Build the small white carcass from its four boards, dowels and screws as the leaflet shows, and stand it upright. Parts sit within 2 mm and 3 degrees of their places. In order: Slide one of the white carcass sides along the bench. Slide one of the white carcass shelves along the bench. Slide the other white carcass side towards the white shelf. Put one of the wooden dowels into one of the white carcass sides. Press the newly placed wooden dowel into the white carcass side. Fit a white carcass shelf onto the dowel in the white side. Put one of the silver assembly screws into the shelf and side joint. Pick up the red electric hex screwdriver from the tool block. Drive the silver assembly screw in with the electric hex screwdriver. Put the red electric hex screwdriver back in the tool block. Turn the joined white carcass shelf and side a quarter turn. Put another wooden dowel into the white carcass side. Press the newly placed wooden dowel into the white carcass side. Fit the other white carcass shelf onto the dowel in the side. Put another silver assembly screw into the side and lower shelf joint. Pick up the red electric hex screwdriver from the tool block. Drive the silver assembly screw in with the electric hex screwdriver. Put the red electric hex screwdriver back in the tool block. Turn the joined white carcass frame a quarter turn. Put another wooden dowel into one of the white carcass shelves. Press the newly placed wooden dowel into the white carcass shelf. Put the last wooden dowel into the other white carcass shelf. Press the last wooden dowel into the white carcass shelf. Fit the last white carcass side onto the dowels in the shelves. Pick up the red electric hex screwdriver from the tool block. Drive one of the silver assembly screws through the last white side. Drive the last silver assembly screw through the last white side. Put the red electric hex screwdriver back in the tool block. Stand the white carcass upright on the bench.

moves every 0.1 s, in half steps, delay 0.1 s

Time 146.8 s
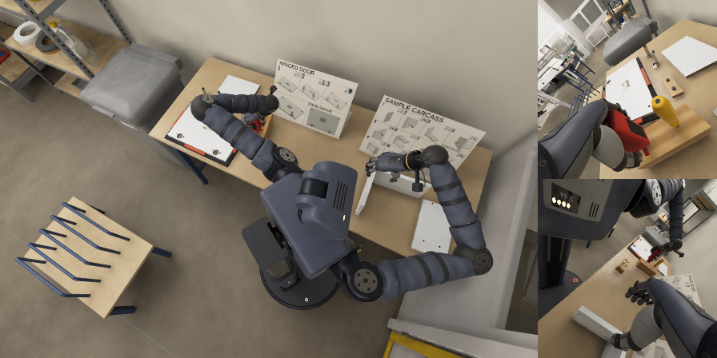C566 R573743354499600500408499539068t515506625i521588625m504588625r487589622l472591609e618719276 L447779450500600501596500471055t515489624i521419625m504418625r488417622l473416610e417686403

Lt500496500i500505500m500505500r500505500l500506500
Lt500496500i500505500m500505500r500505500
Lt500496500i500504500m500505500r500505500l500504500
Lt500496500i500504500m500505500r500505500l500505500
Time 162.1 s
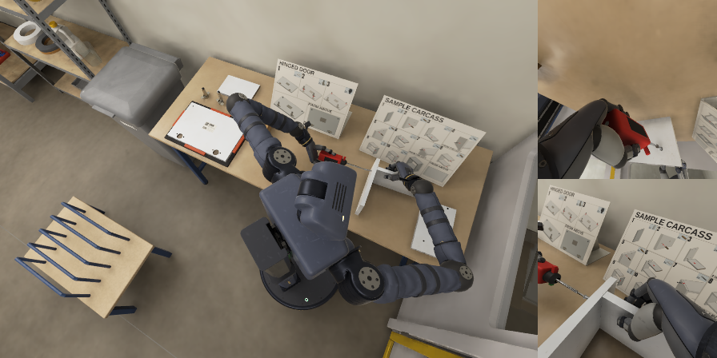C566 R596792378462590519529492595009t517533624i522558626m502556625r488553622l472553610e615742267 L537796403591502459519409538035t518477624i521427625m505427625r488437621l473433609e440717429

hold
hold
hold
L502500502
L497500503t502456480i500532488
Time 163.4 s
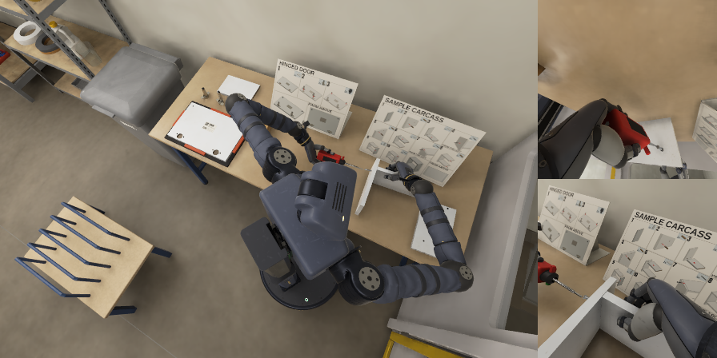C566 R596792378462590519529492595009t517533624i522558626m502556625r488553622l472553610e615742266 L536796404591502459519409538035t518477624i520427625m505428625r487438620l473433609e439717429

hold
L502500500498498500500
L504500501498496500500
hold
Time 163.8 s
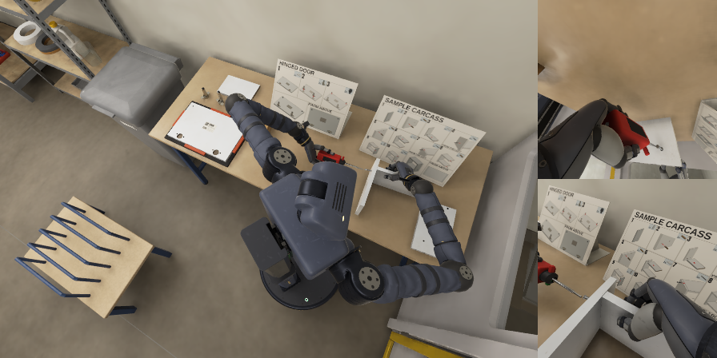C566 R596792378461590519529492595009t517533624i522558626m502556625r488553622l472553610e615742266 L536796404591502459518409538035t516478624i520428625m505428625r487438620l473433609e439717429

hold
L502500502
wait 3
L503502505500500498500
hold
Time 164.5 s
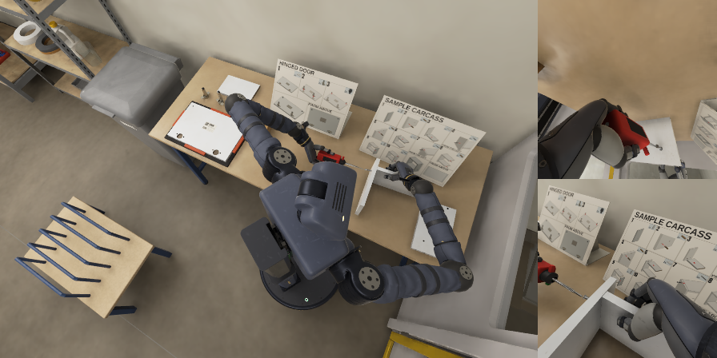C566 R596792378462590519529492595009t517533624i522558626m502556625r488553622l472553610e615742266 L536795404592502460518410539035t516478624i520428625m505428625r487438620l473433609e438717429

hold
hold
hold
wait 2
L503502503500498502500
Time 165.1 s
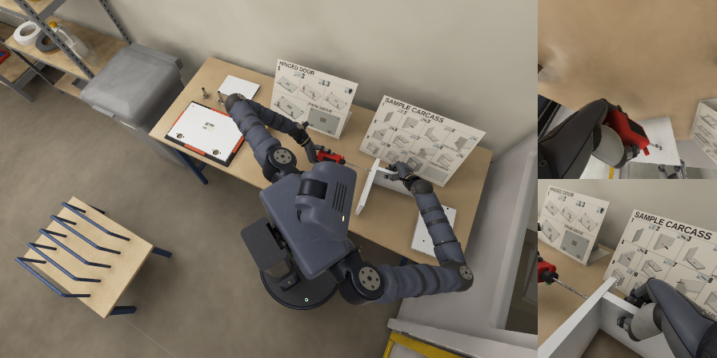C566 R596792378462590519529492595009t517533624i522558626m502556625r488553622l472553610e615742266 L536796404592501460517409538035t516478624i520428625m505428625r487438620l473433609e438717429

hold
hold
L502502502
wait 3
L506500501
L508500500
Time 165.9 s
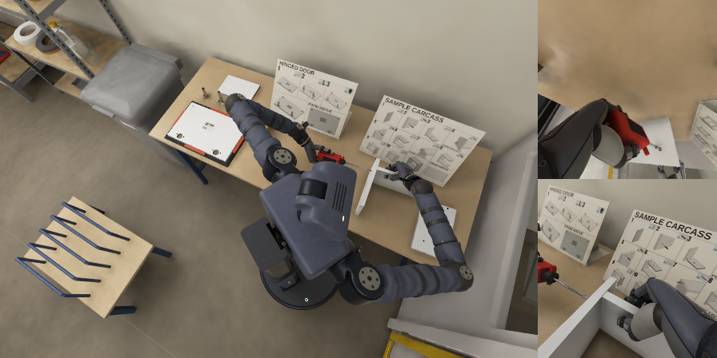C566 R596792378462590519529492595009t517533624i522558626m502556625r488553622l472553610e615742266 L536796404592501461518409538035t516478624i520428625m505428625r487438620l473433609e438717429

L508500500
L508500500
L508500500
L506500499
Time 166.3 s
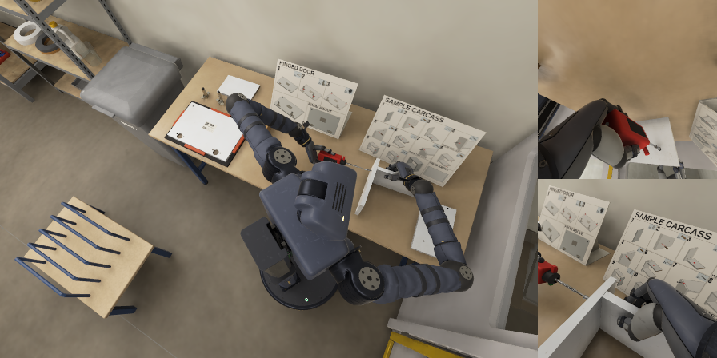C566 R596792378462590519529492595009t517533624i522558626m502556625r488553622l472553610e615742266 L537796404592501461518409538035t516478624i520428625m505428625r487438620l473433609e439717429

L506502499
L506504499t501455480m500519493r501501500
hold
L508502502
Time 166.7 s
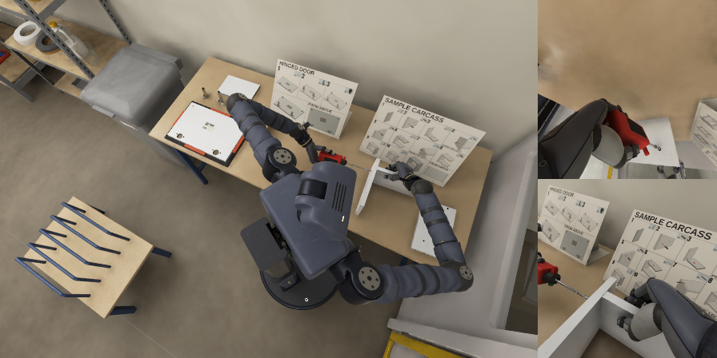C566 R596792378462590519529492595009t517533624i522558626m502556625r488553622l472553610e615742266 L538796403592501461518409538035t515478624i520428625m505428625r488438620l473433609e440717429

hold
hold
hold
L510500500
L512496501
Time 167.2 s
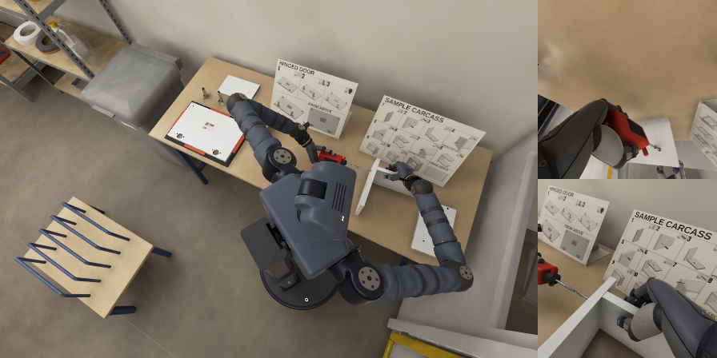C566 R596792378462590519529492595009t517533624i522558626m502556625r488553622l472553610e615742266 L538796404592501461517409538035t514478624i520428625m504427625r488438621l473433609e440717429

L514494501
L515496499t504455481
L515500499
L513500497
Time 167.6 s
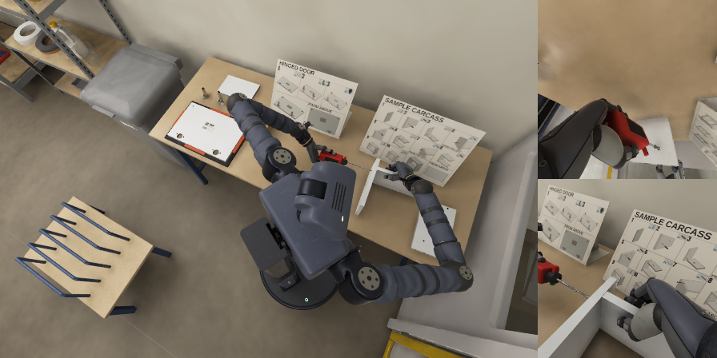C566 R596792378462590519529492595009t517533624i522558626m502556625r488553622l472553610e615742266 L538796404592502461518409538035t515478624i520428625m504427625r488438621l473433609e440717430

L513500497r500499500
L515500497
L515500497
hold
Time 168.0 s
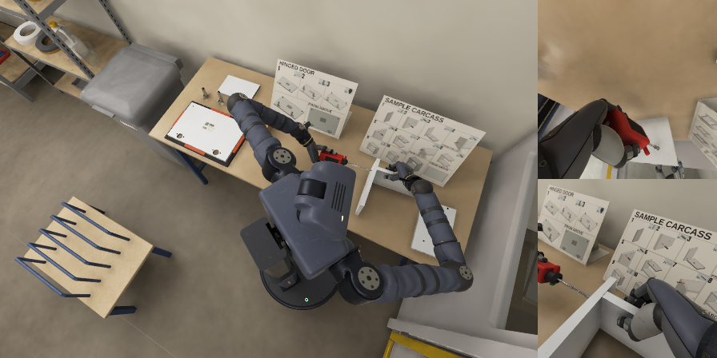C566 R596792378462590519529492595009t517533624i522558626m502556625r488553622l472553610e615742266 L539796404592501461518410539035t517478624i519427625m504428625r488439620l473433609e441718430

L513498495t499455480r500499501
L515500495
hold
Lt498455480r500496501
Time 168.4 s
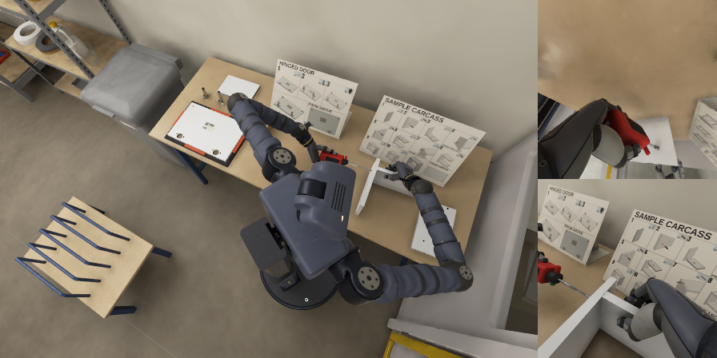C566 R596792378462590519529492595009t517533624i522558626m502556625r488553622l472553610e615742266 L539796404592501461518410539035t518478624i519427625m504428625r488439620l473433609e441718430

hold
hold
L513500497r500498501
hold
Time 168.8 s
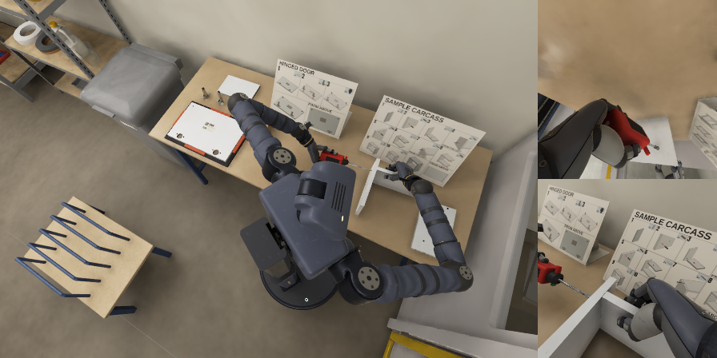C566 R596792378462590519529492595009t517533624i522558626m502556625r488553622l472553610e615742266 L539796403592501461518410539035t518478624i519427625m504428625r488439620l473433609e441718430

hold
Lt497455480r500496501
hold
hold
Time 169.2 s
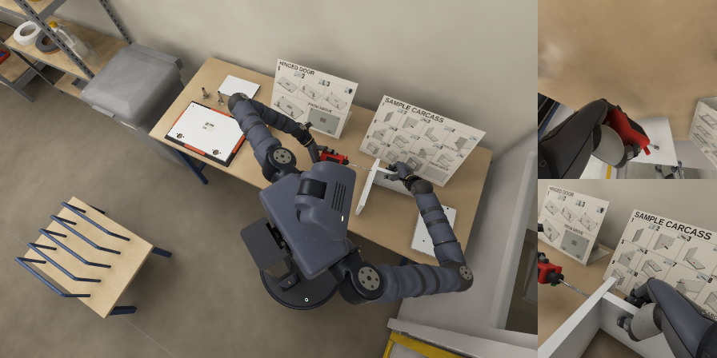C566 R596792378462590519529492595009t517533624i522558626m502556625r488553622l472553610e615742266 L540796403592501461518410539035t518478624i519427625m504428625r488439620l473433609e441718430

L511500498t496455480r500498501
L513500499
L515500497502502498500
L517500496r500496501
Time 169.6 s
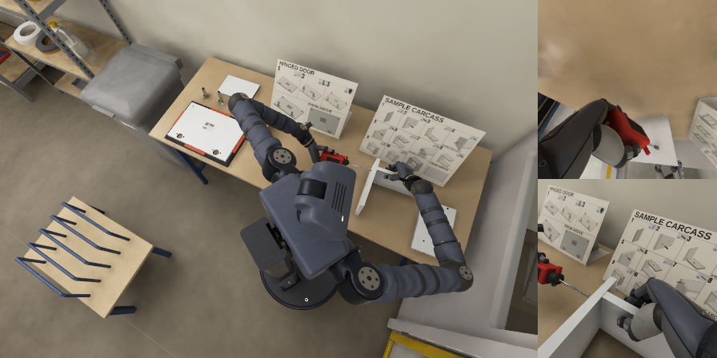C566 R596792378462590519529492595009t517533624i522558626m502556625r488553622l472553610e615742266 L540796403592501461518410540035t518478624i519427625m504428625r488439620l473433609e441718430

hold
L517498496
L518498494r500498501
L518500494
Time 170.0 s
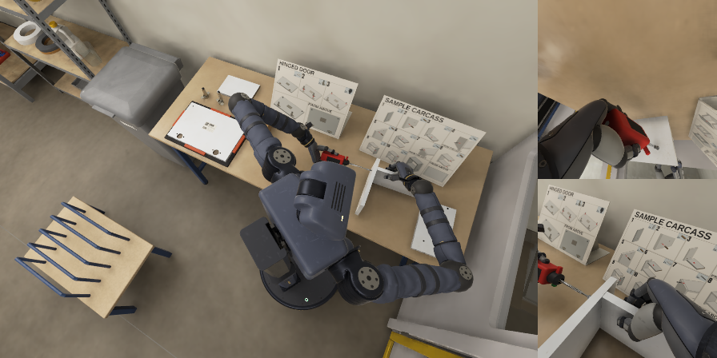C566 R596792378462590519529492595009t517533624i522558626m502555625r488553622l472553610e615742266 L540796403592501461518410540035t518477624i519427625m504428625r487439620l473433609e442718430

L517500496
L517500496t495455480r500496501
L517498496
L517498496
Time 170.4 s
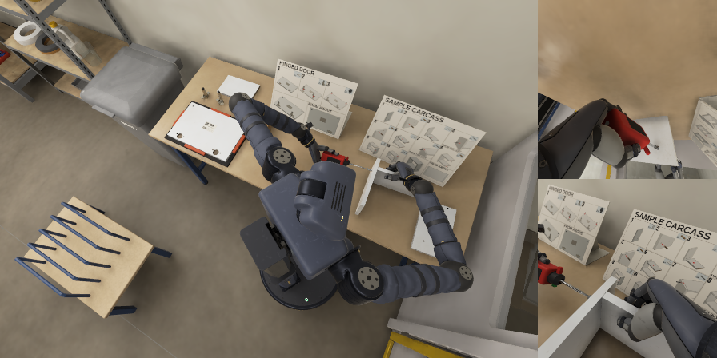C566 R596792378462590519530492595009t517533624i522558626m502555625r488553622l472553610e615742266 L541796403592501461518410540035t518477624i519427625m504428625r487439620l473433609e442718431

L520498494
Lr500498501
hold
hold
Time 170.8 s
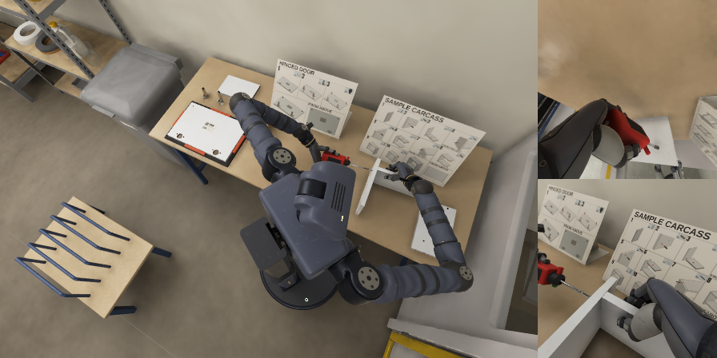C566 R597792378462591519530492595009t517533624i522558626m502555625r488553622l472553610e615742266 L541796402592501461518410540035t518477624i519427625m504428625r487439620l473433609e443719431

Lm501518494r500495501
hold
hold
Lr501498501
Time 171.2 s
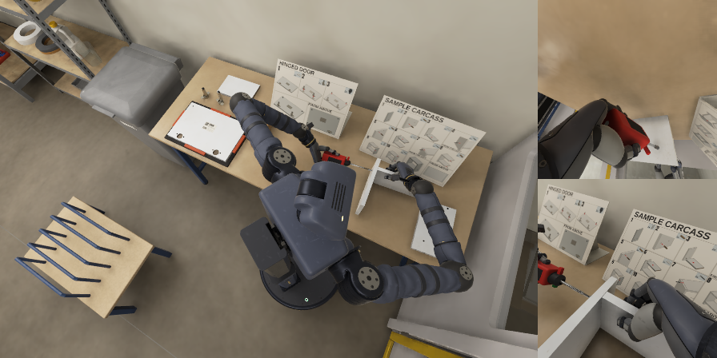C566 R597792378462590519530492595009t517533624i522558626m502555625r488553622l472553610e615742266 L542796402592501461518410540035t518477624i518427625m503428625r487439620l473433609e443719431

hold
hold
R495530503 Lt493455479r500496501
R497530505
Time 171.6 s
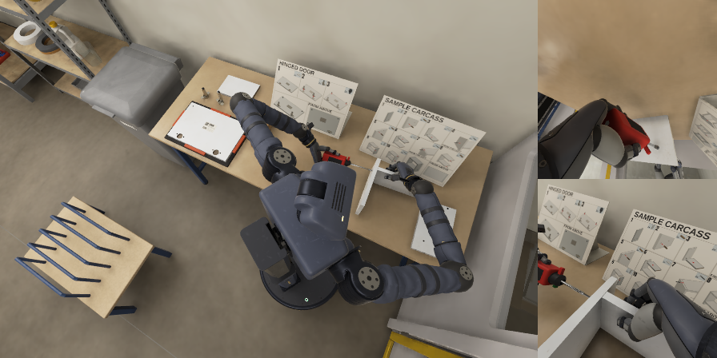C566 R597792378462590519530492595009t517533624i522558626m502555625r488553622l472553610e615742266 L542795402592501461518410540034t519477624i518427625m503429625r488440620l473433609e443719431

hold
hold
hold
hold
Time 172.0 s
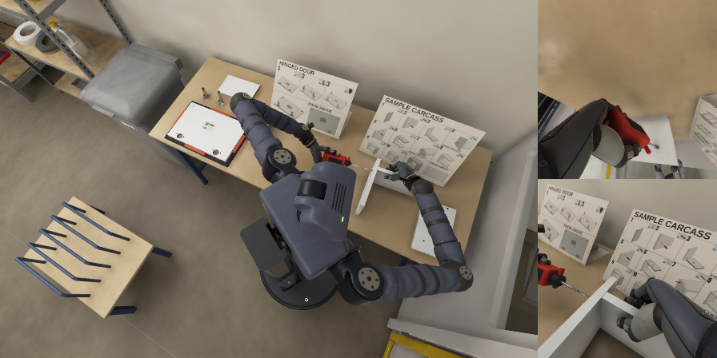C566 R597792378462590519530493595009t517532624i522557626m502554625r488552622l472553610e615742267 L542795402592501461518410540034t519477624i518426625m503428625r487439620l473433609e443719431

hold
hold
R497528503
R499528506
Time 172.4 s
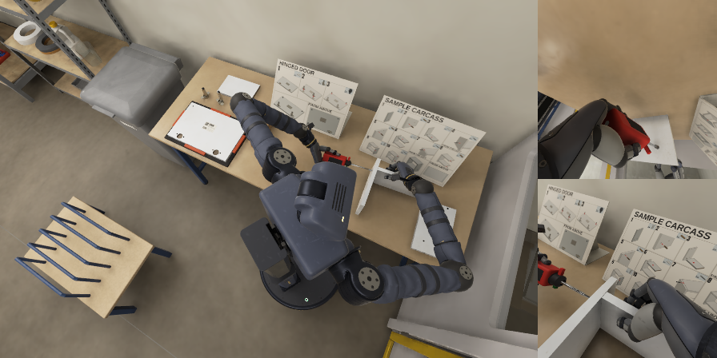C566 R597792378462590519530493595009t517532624i522557626m502554625r488552622l472553610e615742267 L542795402592501461518410540034t519477624i518426625m503428625r487439620l473433609e443719431

hold
hold
L508502502
hold
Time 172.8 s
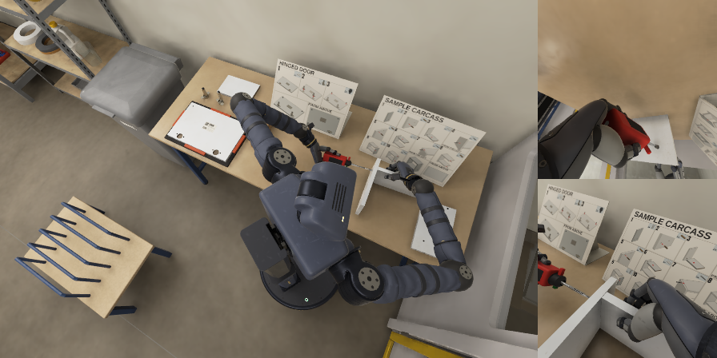C566 R597792378462590519529493595009t517532624i522557626m502554625r488552622l472553610e615742267 L542795402592501461518410540034t519477624i518426625m503428625r487439620l473433609e443719431

hold
hold
hold
hold
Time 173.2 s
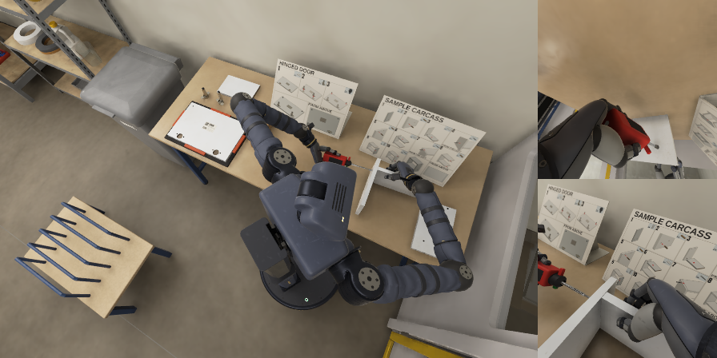C566 R597792378462590519529493595009t517532624i522557626m502554625r488552622l472553610e615742267 L543795402592501461518410540034t519477624i518426625m503428625r487439620l473433609e443719431

hold
L513502499
L517502498
L519500496
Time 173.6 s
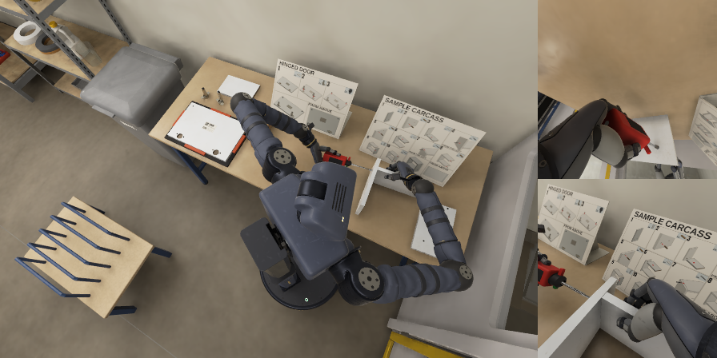C566 R597792378462590519529493595009t517532624i522557626m502554625r488552622l472553610e615742267 L543796402592501461518410540034t519477624i518426625m503428625r487439620l473433609e444719431

L522500495
hold
L520498494
L520498492t502454477i502530490m502515495r500497501
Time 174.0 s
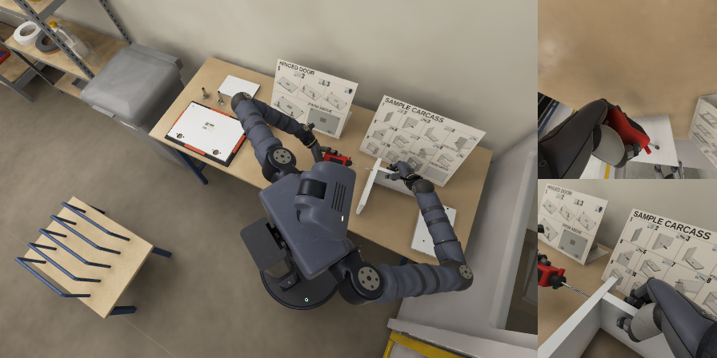C566 R597792379462591519530493595009t517532624i521557626m502554625r488552622l472553610e615742267 L543796402592501462518410540034t519477624i518426625m503429625r487439620l473433609e444719432

hold
L522500493
Lt495455479i502530491m501513496r500501500
hold
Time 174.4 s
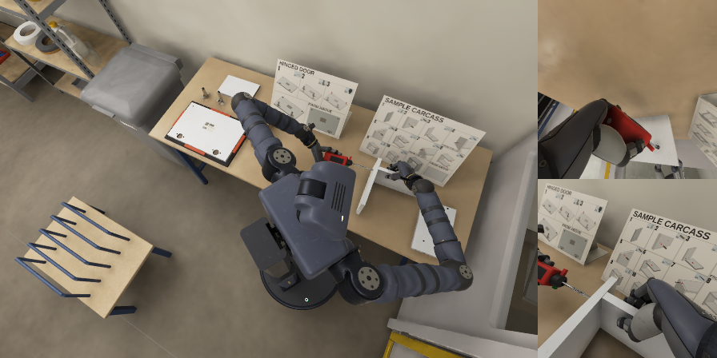C566 R598792379462591519530493595009t517532624i521557626m502554625r488552622l472553610e615742267 L544796401592501461518410540031t530475623i518426625m504432624r487437621l473433609e445719432

L522498495
L522498493t490456479r500498500
hold
L524500495
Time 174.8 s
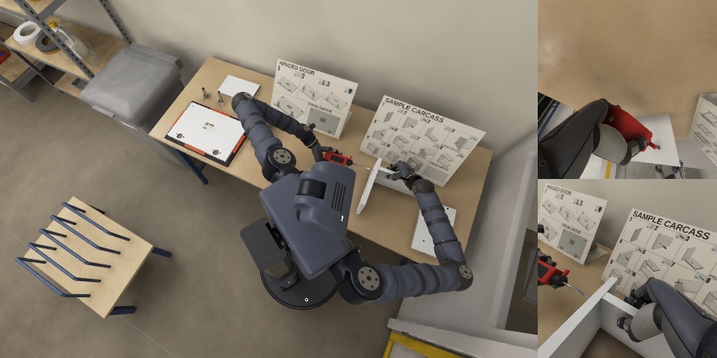C566 R598792379462591519530493595009t517532624i521557626m502554625r488552622l472553610e615742267 L544796401592501461518410540029t535475622i519426625m504434624r487438621l473433609e445719432

Lr501504499
R487530503
L522498495
Lr499498501
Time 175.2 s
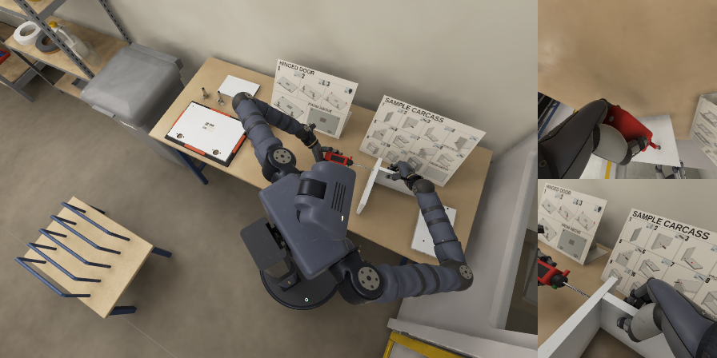C566 R598792379462591519530493595009t516532624i521557626m502554625r488552622l472553610e615741267 L544796401592501461518410541029t536474622i519426625m504435623r488439620l473433609e445720432

L524498495r499495501
hold
Lr501500500
L524498495r501505499
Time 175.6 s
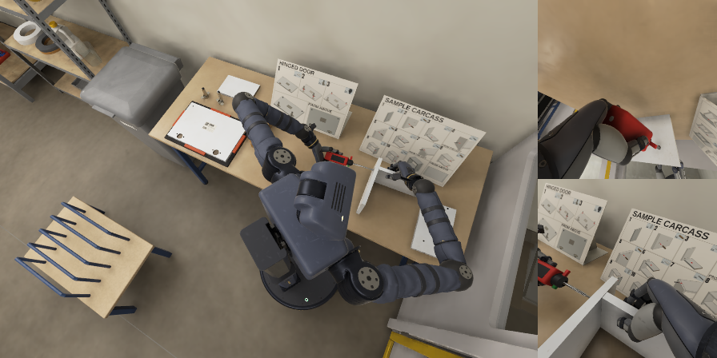C566 R598792379462591519530493595009t516532624i521557626m502554625r488552622l472553610e615742267 L545796401592501461518410541028t537474622i519426625m504435623r487436621l473433609e445720432

hold
Lr500501500
Lr499495501
L524500493505500497500
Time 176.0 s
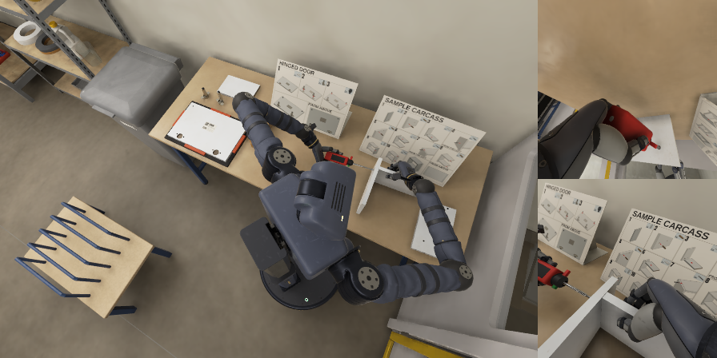C566 R598792379463591519530493595009t516532624i521557626m502554625r488552622l472553610e615741267 L545796401592501461519411541028t537474622i519426625m504435623r488440620l473433609e446720432

Lr500498500
L522498495r500505499
hold
L524498495
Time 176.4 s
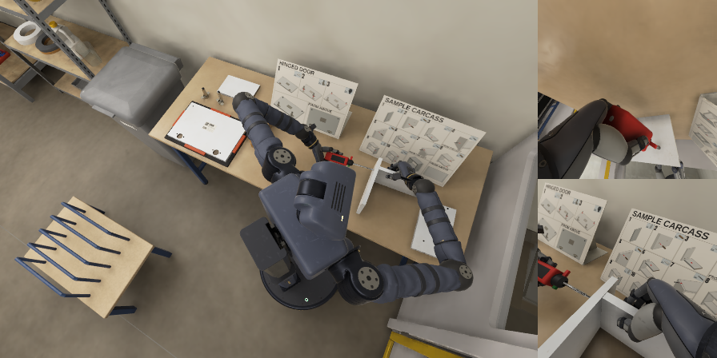C566 R598792379463591519530493595009t516532624i521557626m502554625r488552622l472553610e615741267 L545796401592501461518410541028t537474622i519426625m504435623r488437621l473433609e446720432

Lr500495501
hold
hold
Lr500504499
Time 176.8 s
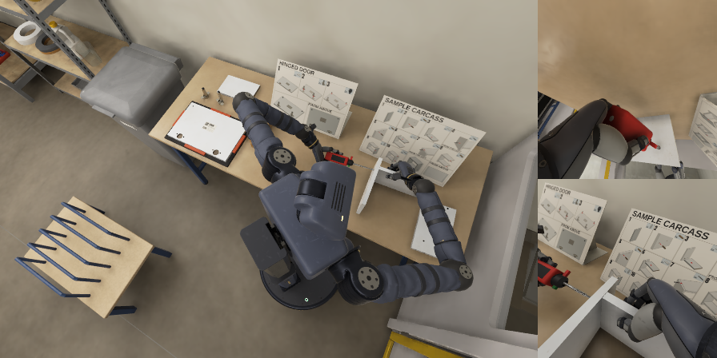C566 R598792379463591519530493595009t516532624i521557626m502554625r488552622l472553610e615741267 L545796401592501461518411541028t537474622i519426625m504435623r488436621l473433609e446720432

hold
L522498493
Lr500497501
Lr500495502
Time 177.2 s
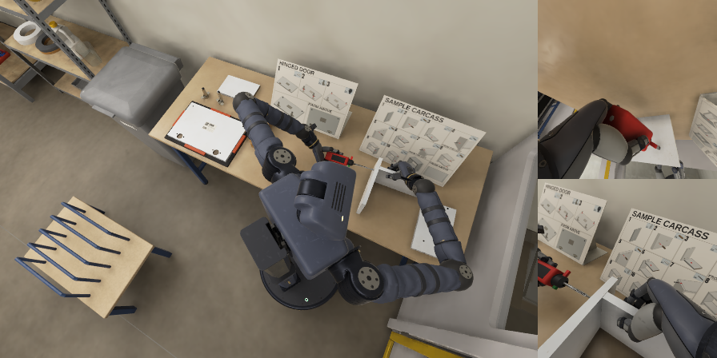C566 R598792379463591519530493595009t516532624i521557626m502554625r488552622l472553610e615741267 L545796401592501461518411541028t537474622i519426625m504435623r488440620l473433609e446720432

hold
Lr500500499
hold
L522498493r500503499
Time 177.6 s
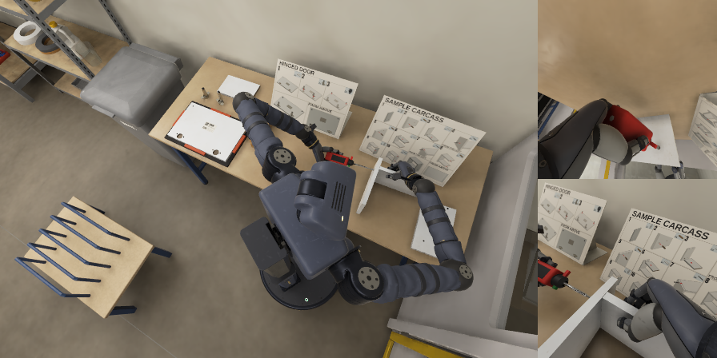C566 R598792379463591519530493595009t516532624i521557626m502554625r488552622l472553610e615741267 L545796401592501461518410541028t537474622i519426625m504435623r488436621l473433609e446720432

Lr500504499
hold
Lr500499500
Lr500496501
